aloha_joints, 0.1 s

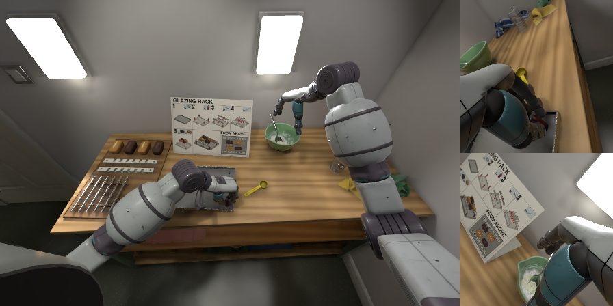R joints 50 22 -23 99 43 -91 -3, 741 -121 281, 0 0 -100, 82 57 0, 119, tips 21 -14 152, 30 130 154, 6 130 155. L joints 14 36 -28 124 44 -71 -11, 459 88 51, -1 -3 -100, -59 81 -2, 6, tips 21 -45 153, 34 -72 155, 8 -71 154. Torso joints 566. Base. Camera 109 14 726, 67 12 -73, 17 -99 0
[0.237, 0.620, -0.496, 2.164, 0.774, -1.233, -0.188, 0.05, 0.021, -0.045, 0.153, 0.034, -0.072, 0.155, 0.008, -0.071, 0.154, 0.877, 0.378, -0.396, 1.721, 0.749, -1.594, -0.045, 1.00, 0.021, -0.014, 0.152, 0.030, 0.130, 0.154, 0.006, 0.130, 0.155, 0.566, 0.000, 0.000, 0.000]

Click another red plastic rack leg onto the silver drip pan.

[0.237, 0.623, -0.495, 2.161, 0.780, -1.232, -0.191, 0.00, 0.023, -0.061, 0.147, 0.032, -0.064, 0.152, 0.008, -0.064, 0.152, 0.878, 0.378, -0.396, 1.722, 0.749, -1.595, -0.045, 1.00, 0.021, -0.013, 0.152, 0.030, 0.130, 0.154, 0.006, 0.130, 0.155, 0.566, 0.000, 0.000, 0.000]
